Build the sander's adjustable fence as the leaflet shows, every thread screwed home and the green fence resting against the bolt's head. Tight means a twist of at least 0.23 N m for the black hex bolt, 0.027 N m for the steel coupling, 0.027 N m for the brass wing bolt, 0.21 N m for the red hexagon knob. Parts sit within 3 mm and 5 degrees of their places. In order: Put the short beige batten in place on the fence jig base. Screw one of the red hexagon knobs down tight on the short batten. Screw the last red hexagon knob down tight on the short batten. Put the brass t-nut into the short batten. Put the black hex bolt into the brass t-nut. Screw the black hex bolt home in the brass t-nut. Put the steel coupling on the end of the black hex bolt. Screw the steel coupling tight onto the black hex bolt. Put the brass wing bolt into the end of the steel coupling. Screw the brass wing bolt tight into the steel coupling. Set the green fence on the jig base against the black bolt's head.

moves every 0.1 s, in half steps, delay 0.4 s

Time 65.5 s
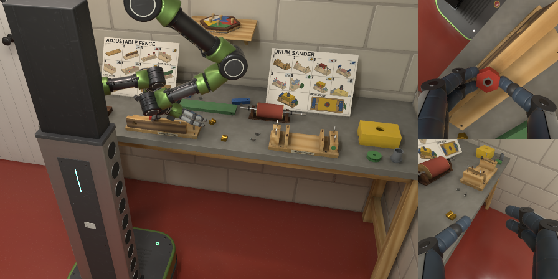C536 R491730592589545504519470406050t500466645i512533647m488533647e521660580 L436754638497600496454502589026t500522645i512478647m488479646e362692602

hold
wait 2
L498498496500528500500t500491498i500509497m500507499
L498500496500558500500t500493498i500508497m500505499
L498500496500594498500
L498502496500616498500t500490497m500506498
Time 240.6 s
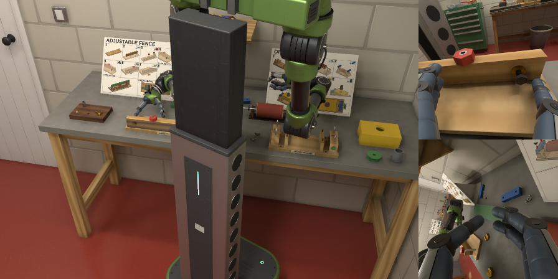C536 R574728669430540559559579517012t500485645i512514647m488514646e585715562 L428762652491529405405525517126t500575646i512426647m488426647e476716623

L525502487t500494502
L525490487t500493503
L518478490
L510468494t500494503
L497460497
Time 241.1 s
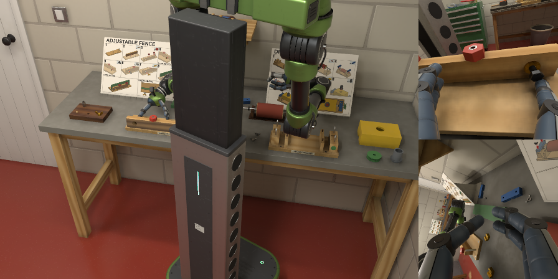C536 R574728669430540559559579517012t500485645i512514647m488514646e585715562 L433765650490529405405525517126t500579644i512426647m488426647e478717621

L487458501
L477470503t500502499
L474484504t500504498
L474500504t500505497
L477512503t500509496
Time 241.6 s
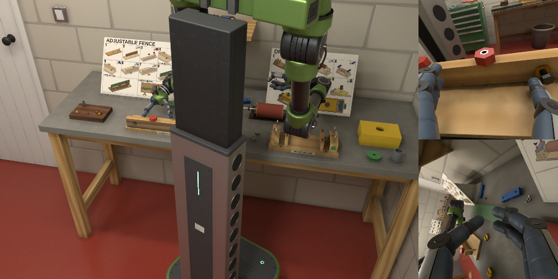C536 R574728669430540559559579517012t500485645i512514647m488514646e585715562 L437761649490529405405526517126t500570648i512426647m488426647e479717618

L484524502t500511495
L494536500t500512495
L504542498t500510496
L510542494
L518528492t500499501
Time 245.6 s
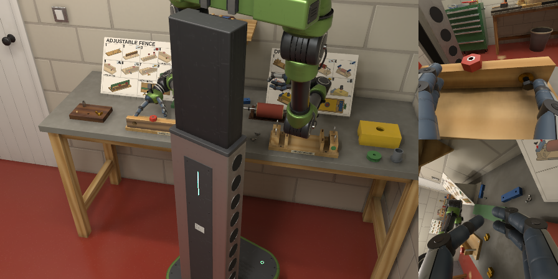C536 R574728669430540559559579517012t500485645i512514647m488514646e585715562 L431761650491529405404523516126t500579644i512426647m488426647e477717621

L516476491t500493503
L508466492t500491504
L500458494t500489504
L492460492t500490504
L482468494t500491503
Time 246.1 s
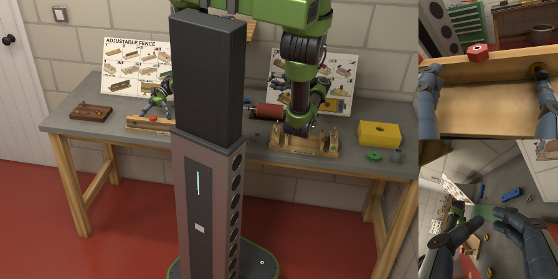C536 R574728669430540559559579517012t500485645i512514647m488514646e585715562 L435764649490529405405525518126t500581643i512426647m488426647e479717619

L474482496t500493503
L471498497
L476510499t500502500
L487520501t500505498
L494528500t500506498
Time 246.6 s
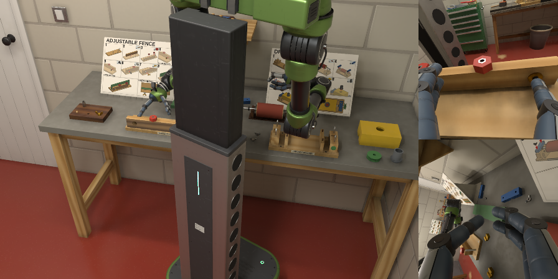C536 R574728669430540559559579517012t500485645i512514647m488514646e585715562 L435757650489530405405525519126t500573646i512426647m488426647e479718617

L487528501t500506497
L479524502t500504498
L479514502
Lt500499500
Lt500498501
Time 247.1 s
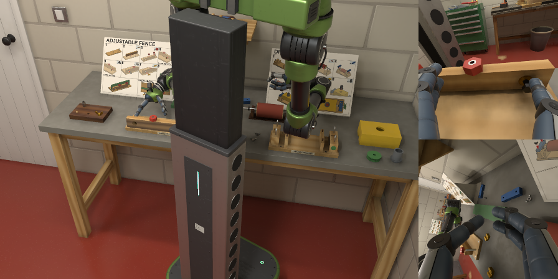C536 R574728668430540559559579517012t500485645i512514647m488514646e585715562 L430759650491529405404524517126t500573646i512426647m488426647e477717620

hold
hold
hold
L516496496
L527496493
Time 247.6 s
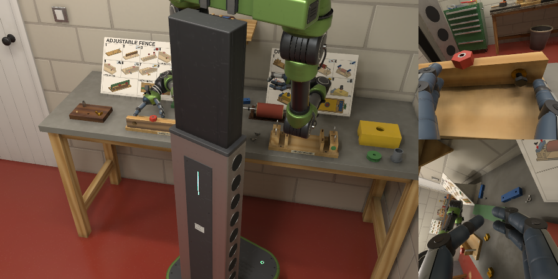C536 R574728669430540559559579517012t500485645i512514647m488514646e585715562 L427762650491529405405525517126t500576645i512426647m488426647e476716622

L531506491
L527516493
L525520492
L527514491t500495502
L527502491t500494503
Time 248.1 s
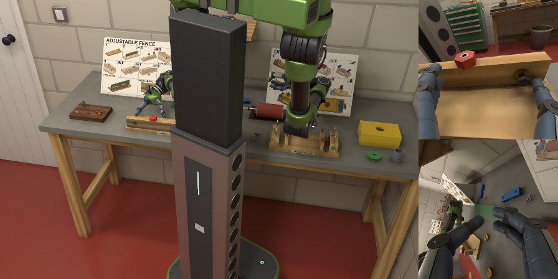C536 R574728669430540559559579517012t500485645i512514647m488514646e585715562 L429762650491529405405525517126t500575645i512426647m488426647e477717621

L524490490t500493503
L516476491t500494503
L505466496t500496502
L496460500
L487460499t500502499
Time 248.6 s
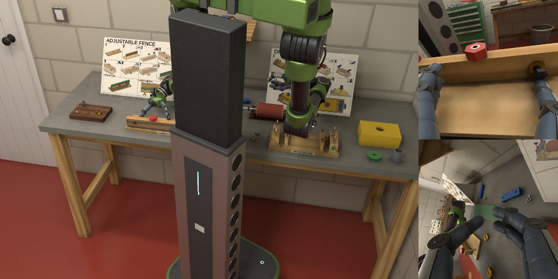C536 R574728669430540559559579517012t500485645i512514647m488514646e585715562 L434765649490529405405525517126t500578644i512426647m488426647e478717620

L478472500t500504498
L473484503t500505498
L473500503t500506497
L477514503t500509497
L483526501t500510496
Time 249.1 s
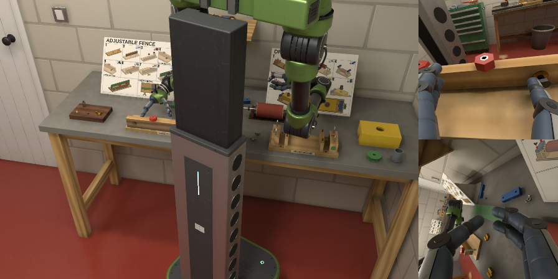C536 R574728669430540559559579517012t500485645i512514647m488514646e585715562 L436759649491529405405526517126t500569648i512426647m488426647e479717617

L491534499t500508497
L502540495
L512536493
L520526492t500498501
L525514492t500496501
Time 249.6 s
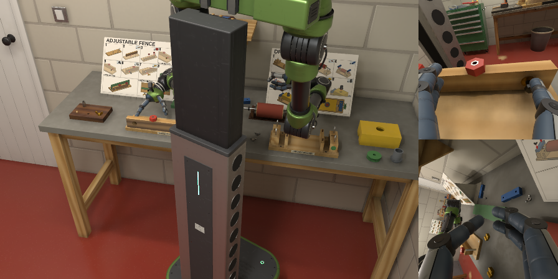C536 R574728668430540559559579517012t500485645i512514647m488514646e585715562 L431758649491529405404524516126t500574646i512426647m488426647e478717619

L527500493t500496502
L527490493t500495502
L519476494t500494502
L511466495t500495502
L498460496t500496502
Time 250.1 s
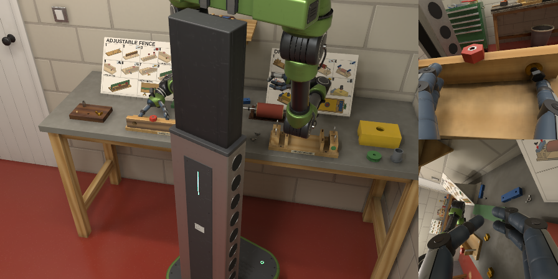C536 R574728669430540559559579517012t500485645i512514647m488514646e585715562 L433765649491529405405525517126t500580643i512426647m488426647e478717620

L488458498
L476470499
L470484502t500503499
L471500503t500505498
L476512504t500507497
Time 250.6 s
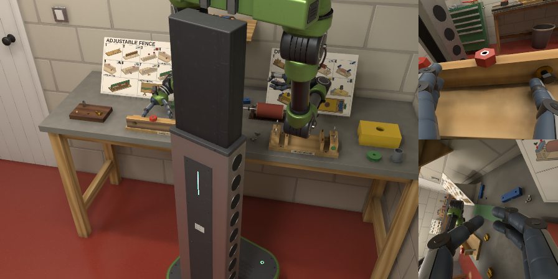C536 R574728669430540559559579517012t500485645i512514647m488514646e585715562 L437761648491529405405526517126t500571647i512426647m488426647e479718617

L484524502t500509496
L492532501t500509496
L500540500t500509496
L510542498
L520530496t500499501
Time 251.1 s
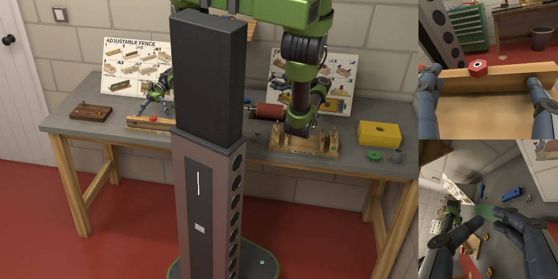C536 R574728668430540559559579517012t500485645i512514647m488514646e585715562 L432758649491529405404524516126t500570648i512426647m488426647e478717618

L525516492t500497502
L526500489t500496502
L525488487t500495502
L518476490t500494502
L508468494t500495502
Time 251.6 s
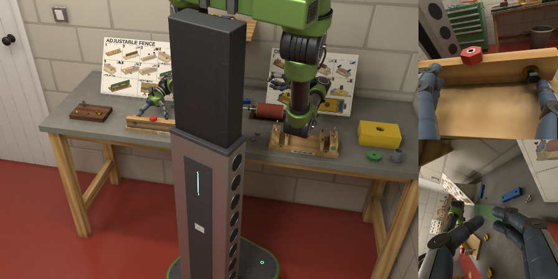C536 R574728669430540559559579517012t500485645i512514647m488514646e585715562 L432764649491528405404524517126t500581643i512426647m488426647e478717620

L495460498t500496502
L484458498
L476468499t500503499
L471484503t500505498
L470500506t500507497
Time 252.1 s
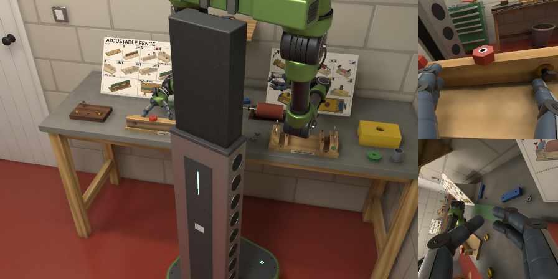C536 R574728669430540559559579517012t500485645i512514647m488514646e585715562 L437763648491529405405527518126t500574646i512426647m488426647e479718617

L474514506t500509496
L484526502t500511496
L492534501t500510496
L505540496
L515536494
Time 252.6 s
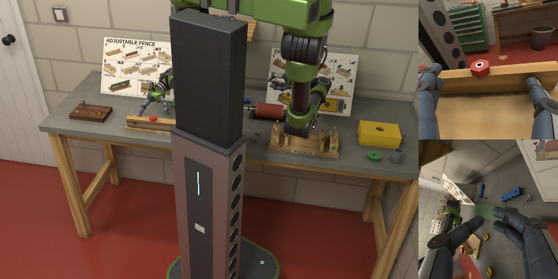C536 R574728668430540559559579517012t500485645i512514647m488514646e585715562 L433757648491529405405525517125t500568648i512426647m488426647e478717618

L522526491t500498501
L524514490t500497502
L525500492t500496502
L521488493t500494503
L516476496t500494502
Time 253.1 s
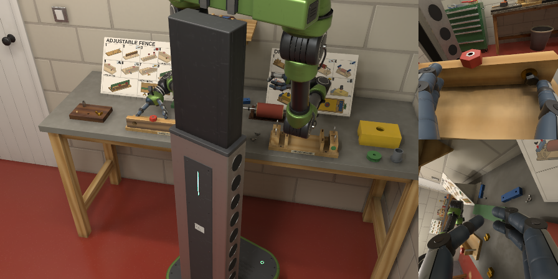C536 R574728669430540559559579517012t500485645i512514647m488514646e585715562 L432763649491529405404524517126t500581643i512426647m488426647e478717620

L506464498t500494502
L497458499t500495502
L487454501
L478464500
L472484501t500504498
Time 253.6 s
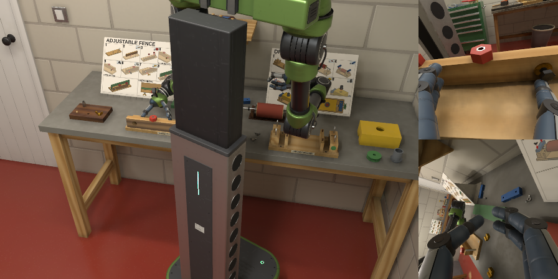C536 R574728669430540559559579517012t500485645i512514647m488514646e585715562 L436764648491529405405526517126t500578644i512426647m488426647e479717618

L469500504t500506498
L474512504t500507497
L482524503t500509496
L487530501t500507497
L483528501t500506498
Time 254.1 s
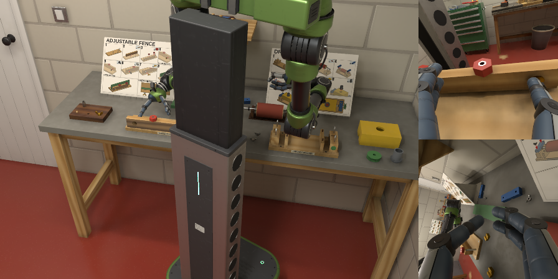C536 R574728668430540559559579517012t500485645i512514647m488514646e585715562 L434757648491529405405526517126t500569648i512426647m488426647e479717617

L477520501
L479508502t500499501
Lt500497501
Lt500496501
hold
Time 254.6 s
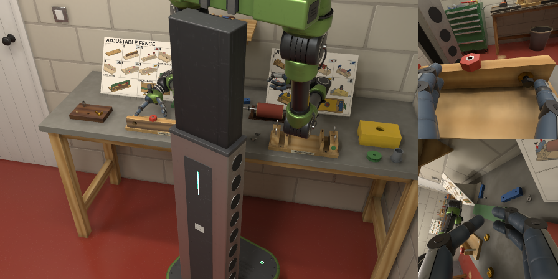C536 R574728669430540559559579517012t500485645i512514647m488514646e585715562 L430761650491529405404524517126t500579644i512426647m488426647e477717620

hold
L513496495
L525496492
L530506490
L527518491
L524520490500500500500t500499501
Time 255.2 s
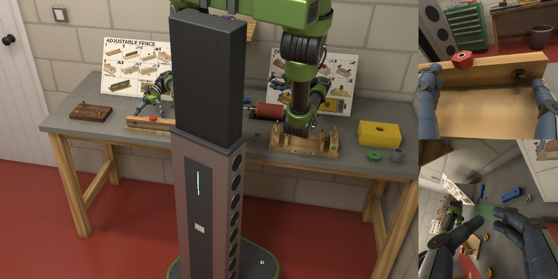C536 R574728669430540559559579517012t500485645i512514647m488514646e585715562 L427762650491529405405525517126t500575645i512426647m488426647e476716622

L523514488t500497502
L525500487t500496502
L524488490t500497502
L518476492t500497502
L511466495t500496502
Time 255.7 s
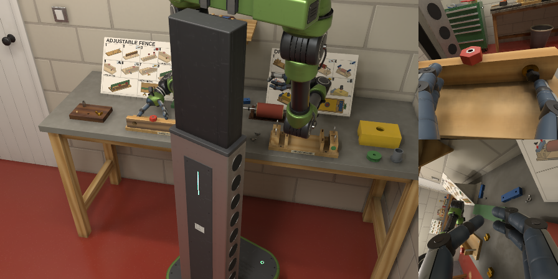C536 R574728669430540559559579517012t500485645i512514647m488514646e585715562 L432764649490529405405525517126t500578644i512426647m488426647e478717620

L498460496
L487458495t500498500
L477470497t500503498
L472486501t500504498
L472498505t500506497
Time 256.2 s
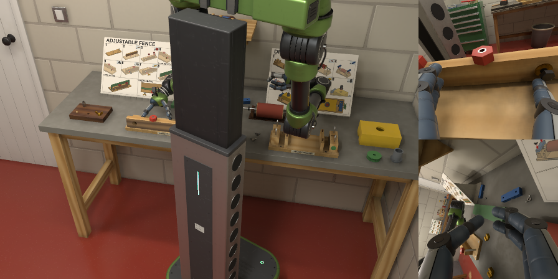C536 R574728669430540559559579517012t500485645i512514647m488514646e585715562 L437763648490529405405527518126t500574646i512426647m488426647e479718617

L476512504t500508497
L484524502t500510496
L492534501t500511496
L502540499t500509496
L509542496
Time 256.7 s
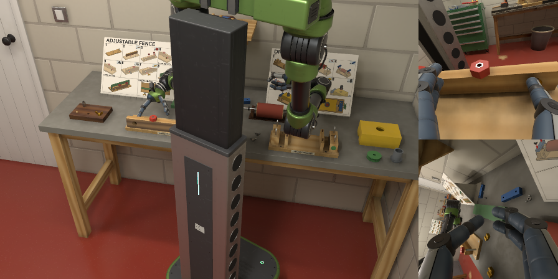C536 R574728668430540559559579517012t500485645i512514647m488514646e585715562 L433757648491529405405525517125t500567648i512426647m488426647e479717617

L519528494t500499501
L525514492t500497502
L528498490t500495502
L526486489t500495502
L518476492t500494502
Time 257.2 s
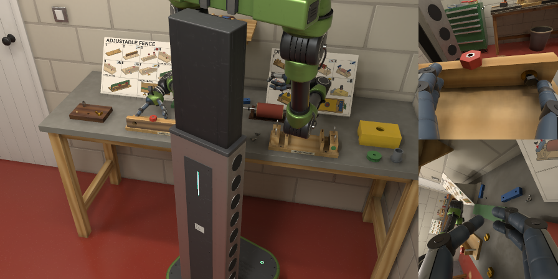C536 R574728669430540559559579517012t500485645i512514647m488514646e585715562 L431763649490529405404524517126t500582642i512426647m488426647e478717620

L508466494t500496502
L497460497t500496502
L486460497
L475470502t500502499
L470484506t500503499
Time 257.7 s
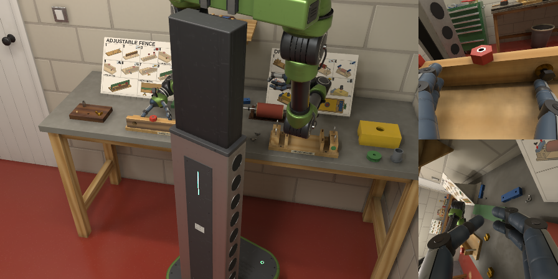C536 R574728669430540559559579517012t500485645i512514647m488514646e585715562 L436764648490529405405526518126t500577644i512426647m488426647e479718617

L470498506t500505498
L476512504t500508497
L483524501t500510496
L492534501t500508497
L501540497t500507497
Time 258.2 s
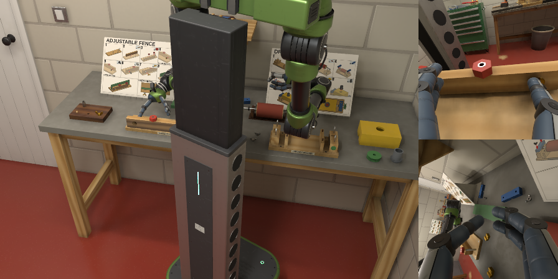C536 R574728668430540559559579517012t500485645i512514647m488514646e585715562 L434757648491529405405525517126t500569648i512426647m488426647e479718617

L511538495
L520528492t500498501
L525514492t500496501
L528500490t500496502
L526490489t500495502
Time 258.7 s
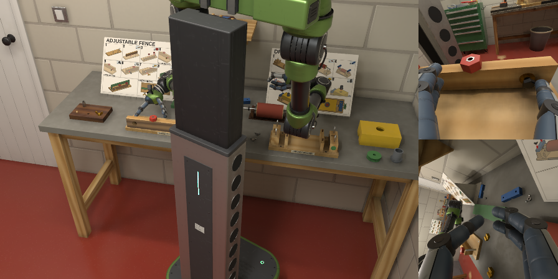C536 R574728669430540559559579517012t500485645i512514647m488514646e585715562 L431761649490529405404524517126t500580643i512426647m488426647e478717619

L518478490t500496502
L508468494t500496502
L497462497
L487460499
L477468501
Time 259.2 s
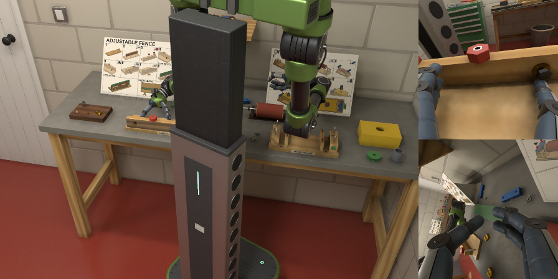C536 R574728669430540559559579517012t500485645i512514647m488514646e585715562 L435765648490529405405525517126t500577644i512426647m488426647e479717618

L471482503t500504498
L470496506t500506497
L473510503t500509496
L481524501t500513495
L490536498t500515494
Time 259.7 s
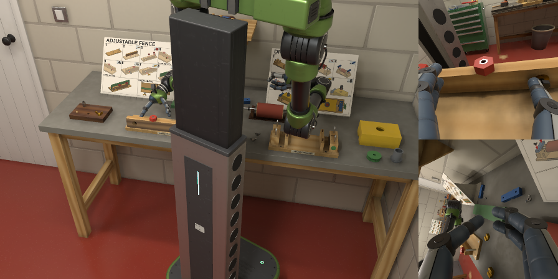C536 R574728668430540559559579517012t500485645i512514647m488514646e585715562 L435758647491529405405526517126t500570648i512426647m488426647e479718616

L501542497t500513495
L511544495t500507497
L519530494t500500501
L522516491t500496502
L524500490t500493503
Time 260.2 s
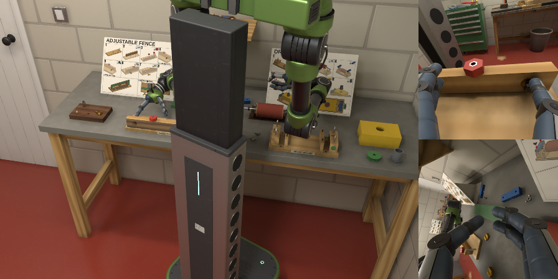C536 R574728668430540559559579518012t500485645i512514647m488514646e585715562 L431759648490529405404522517126t500576645i512426647m488426647e478717619

L522490491t500492503
L514476492t500492503
L506466493t500495502
L496460495t500496501
L487456499
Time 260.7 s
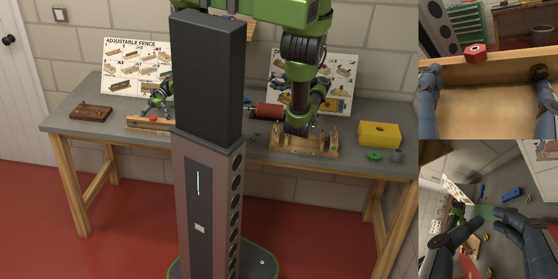C536 R574728669430540559559579517012t500485645i512514647m488514646e585715562 L434765647490529405405524517126t500581643i512426647m488426647e479717618

L478466500t500503499
L473482503t500505498
L472498505t500507498
L476512506t500508497
L484524504t500510497
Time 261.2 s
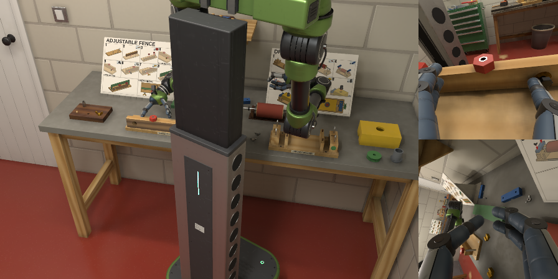C536 R574728669430540559559579517012t500485645i512514647m488514646e585715562 L436760647491529405405527518126t500569647i512426647m488426647e480718615

L489532505t500509497
L484532502
L477524501t500501499
L478512500
Lt500497501
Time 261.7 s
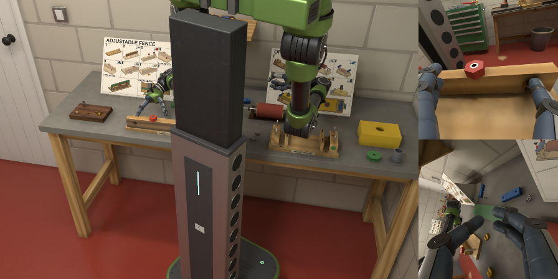C536 R574728668430540559559579517012t500485645i512514647m488514646e585715562 L431758648491529405404524516126t500572646i512426647m488426647e478717618

L495500498t500496502
hold
hold
hold
L514494496
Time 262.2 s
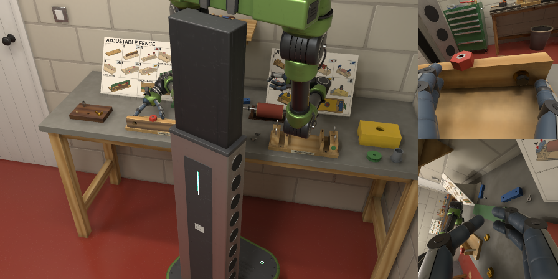C536 R574728669430540559559579517012t500485645i512514647m488514646e585715562 L427763649491529405405525517126t500579644i512426647m488426647e477717620

L524492494
L530500494
L527512493
L527516493
L528512490t500496501
L528502490t500495502
